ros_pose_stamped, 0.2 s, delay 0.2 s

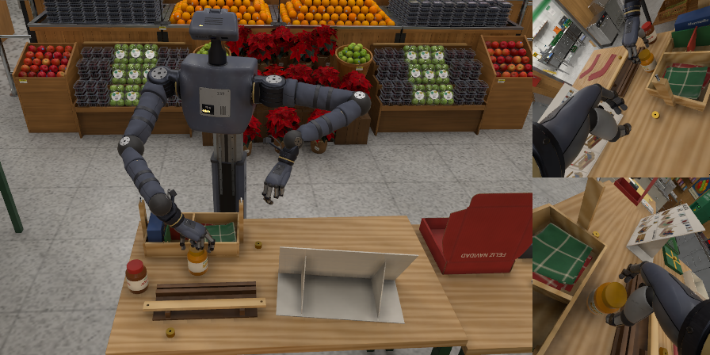R 583 31 113, 0 0 -100, -12 99 0, 76, tips 15 1 124, 23 92 125, 6 92 125, -10 40 66, -21 39 59. L 401 273 228, 0 0 -100, -90 43 0, 26, tips 15 -26 125, 24 -67 126, 6 -67 126, -10 -40 66, -21 -39 60. Base. Camera 1760 414 1231, -82 -10 -56, -14 99 2
right_pose: {position: {x: 0.5834, y: 0.0305, z: 0.1126}, orientation: {x: 0.058, y: -0.998, z: 0.002, w: 0.002}}
right_gripper: {position: 0.0759}
right_thumb: {thumb_x: 0.0154, thumb_y: 0.0012, thumb_z: 0.1243}
right_index: {index_x: 0.0235, index_y: 0.0922, index_z: 0.1253}
right_middle: {middle_x: 0.0064, middle_y: 0.0920, middle_z: 0.1251}
right_ring: {ring_x: -0.0098, ring_y: 0.0403, ring_z: 0.0660}
right_little: {little_x: -0.0211, little_y: 0.0394, little_z: 0.0595}
left_pose: {position: {x: 0.4013, y: 0.2727, z: 0.2279}, orientation: {x: -0.534, y: 0.846, z: 0.001, w: 0.001}}
left_gripper: {position: 0.0257}
left_thumb: {thumb_x: 0.0148, thumb_y: -0.0265, thumb_z: 0.1247}
left_index: {index_x: 0.0236, index_y: -0.0672, index_z: 0.1255}
left_middle: {middle_x: 0.0061, middle_y: -0.0671, middle_z: 0.1256}
left_ring: {ring_x: -0.0098, ring_y: -0.0403, ring_z: 0.0658}
left_little: {little_x: -0.0215, little_y: -0.0389, little_z: 0.0596}
base: {forward: 0.0000, left: 0.0000, turn_left: 0.000}

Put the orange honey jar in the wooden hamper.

right_pose: {position: {x: 0.5837, y: 0.0310, z: 0.1053}, orientation: {x: 0.058, y: -0.998, z: 0.001, w: 0.001}}
right_gripper: {position: 0.0757}
right_index: {index_x: 0.0234, index_y: 0.0919, index_z: 0.1252}
right_middle: {middle_x: 0.0064, middle_y: 0.0922, middle_z: 0.1251}
right_ring: {ring_x: -0.0098, ring_y: 0.0403, ring_z: 0.0661}
right_little: {little_x: -0.0208, little_y: 0.0395, little_z: 0.0595}
left_pose: {position: {x: 0.4011, y: 0.2723, z: 0.2281}, orientation: {x: -0.534, y: 0.846, z: 0.001, w: 0.001}}
left_gripper: {position: 0.0256}
left_thumb: {thumb_x: 0.0148, thumb_y: -0.0267, thumb_z: 0.1247}
left_ring: {ring_x: -0.0098, ring_y: -0.0402, ring_z: 0.0656}
left_little: {little_x: -0.0213, little_y: -0.0389, little_z: 0.0597}
